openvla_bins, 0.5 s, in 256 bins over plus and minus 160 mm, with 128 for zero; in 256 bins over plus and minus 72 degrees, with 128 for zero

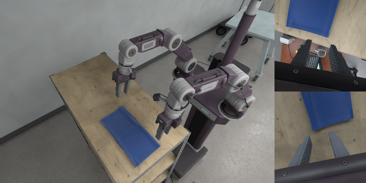R -82 8 907, -16 73 66, -76 34 -56, 41. L 111 186 753, -16 73 66, 76 -34 55, 41. Camera 2082, -1 -65 -76

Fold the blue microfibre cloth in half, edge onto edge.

done
